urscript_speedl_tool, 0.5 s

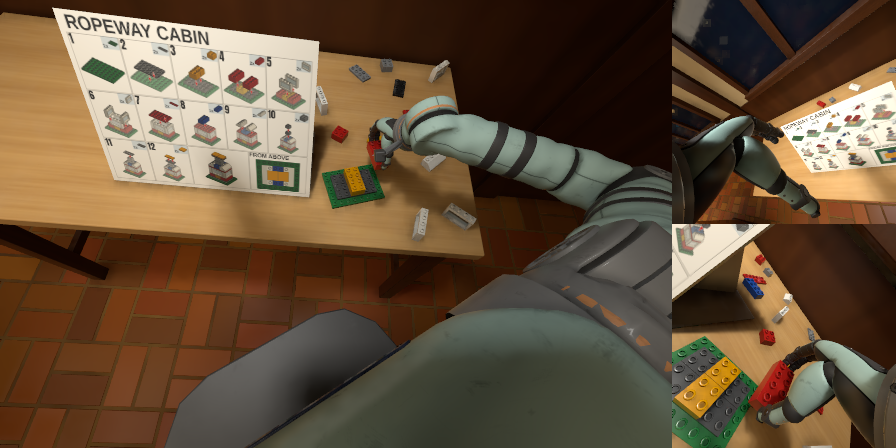R 145 504 414, -1 100 0, -26 0 97, 58, tips 12 4 104, 18 75 105, 4 75 105. L -190 101 253, 0 100 0, 49 0 -87, 81, tips 13 10 103, 18 -89 104, 3 -90 105. Base. Head -30 55. Camera 1280, 9 90 42, 100 -10 0

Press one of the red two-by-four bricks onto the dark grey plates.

speedl(in_tool([0.028, -0.048, 0.056, 0.00, 0.00, -0.04]), a=5) # right
rq_move(117) # right
set_thumb([0.000, 0.000, 0.000]) # right
set_index([0.000, 0.000, 0.000]) # right
set_middle([0.000, 0.000, 0.000]) # right
speedl(in_tool([0.000, 0.000, 0.000, 0.00, 0.00, 0.00]), a=5) # left
rq_move(0) # left
set_thumb([0.000, 0.000, 0.000]) # left
set_index([0.000, 0.000, 0.000]) # left
set_middle([0.000, 0.000, 0.000]) # left
set_base([0.000, 0.000, 0.000])
set_head([0.00, 0.00])
